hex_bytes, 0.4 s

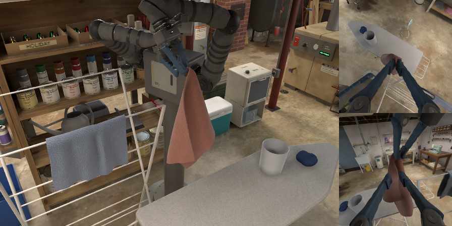R 45 453 1035, 35 17 -92, -93 -6 -36, 23. L 55 408 950, 47 82 -33, -58 0 -82, 2. Camera 1832, 0 53 85, 100 0 0

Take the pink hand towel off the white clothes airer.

84981691281488A6ABD057FF8077F86A88009EDFF9
